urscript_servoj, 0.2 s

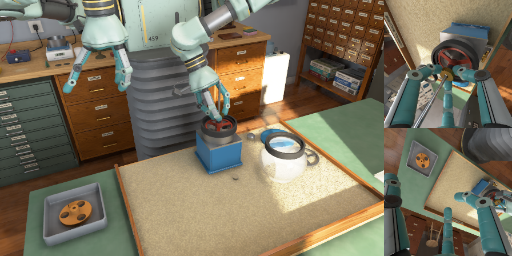R joints 111 41 -91 95 -117 126 99, 497 -223 1136, 0 0 -100, -6 100 0, 82, tips 0 -101 137, 20 12 146, -20 11 146. L joints 109 8 -116 118 -132 101 -65, 454 60 965, 37 28 -88, -71 -53 -47, 24, tips 0 19 146, 18 -11 147, -18 -10 146. Torso joints 380. Base. Camera 1120 -246 1393, -80 26 -55, 33 94 -3
servoj([1.9456, 0.7097, -1.5903, 1.6651, -2.0393, 2.1943, 1.7217]) # right
rq_move(107) # right
set_thumb([0.000, -0.101, 0.137]) # right
set_index([0.020, 0.012, 0.146]) # right
set_middle([-0.020, 0.011, 0.146]) # right
servoj([1.8938, 0.1364, -2.0297, 2.0587, -2.3072, 1.7620, -1.1275]) # left
rq_move(212) # left
set_thumb([0.000, 0.019, 0.146]) # left
set_index([0.018, -0.011, 0.147]) # left
set_middle([-0.018, -0.010, 0.146]) # left
set_torso([0.380])
set_base([0.000, 0.000, 0.0000])

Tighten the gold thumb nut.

servoj([1.9462, 0.7111, -1.5895, 1.6678, -2.0392, 2.1945, 1.7229]) # right
set_index([0.020, 0.011, 0.146]) # right
servoj([1.8965, 0.1389, -2.0304, 2.0670, -2.3098, 1.7580, -1.1333]) # left
rq_move(242) # left
set_thumb([0.000, 0.009, 0.140]) # left
set_index([0.002, -0.001, 0.137]) # left
set_middle([-0.002, -0.002, 0.137]) # left
